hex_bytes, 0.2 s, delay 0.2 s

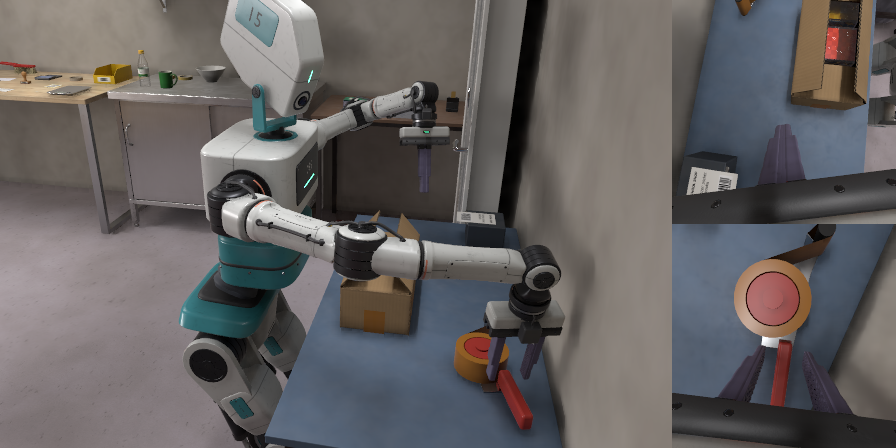R 341 716 881, -1 98 17, 100 0 6, 56. L 248 558 1460, 2 94 -34, -100 0 -7, 0. Base. Camera 773, 0 42 91, 100 -1 0

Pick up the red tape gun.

7E67FC87E800800800907800800800800800800FF3800800800
